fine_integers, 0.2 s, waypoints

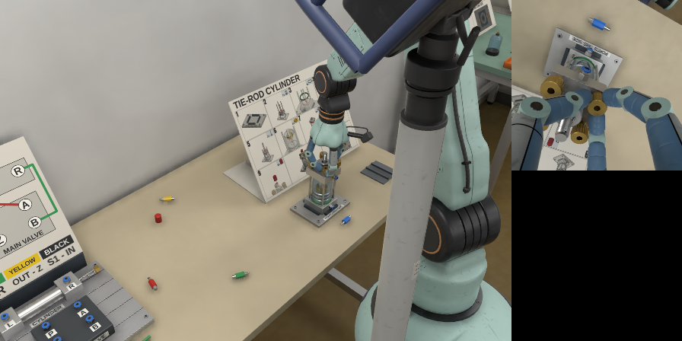R 383 -85 160, -1 0 -100, -5 100 0, 14, tips 0 -14 147, 13 8 147, -14 8 145. Base. Camera -307 653 916, 64 -47 -61, -60 -80 0
38326,-8542,16045,709,-31351,3,1400,0,-1424,14663,1274,754,14652,-1376,810,14530,0,0,0

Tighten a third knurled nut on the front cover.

38326,-8550,15890,702,-31359,1,0,0,-40,13937,-386,-392,13543,-127,73,13832,-6,2,0
